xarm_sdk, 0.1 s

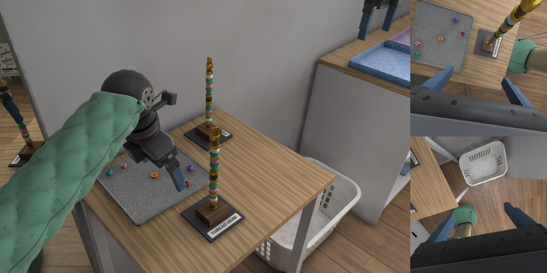R 595 -440 363, 0 0 -100, 0 -100 0, 110. L 598 265 212, 2 -27 -96, -100 -9 0, 110. Base. Camera 106 528 712, 64 -49 -60, -60 -80 1
right.set_servo_cartesian([594.6, -439.8, 363.1, -179.9, 0.1, -0.1])
right.set_gripper_position(850)
left.set_servo_cartesian([598.3, 265.1, 211.9, 179.9, -15.6, -84.5])
left.set_gripper_position(850)
base.move(0.0, 0.0, 0.0)

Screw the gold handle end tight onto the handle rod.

right.set_servo_cartesian([594.5, -440.2, 363.0, -179.8, 0.1, -0.1])
left.set_servo_cartesian([598.7, 265.8, 214.8, 179.9, -12.1, -84.5])
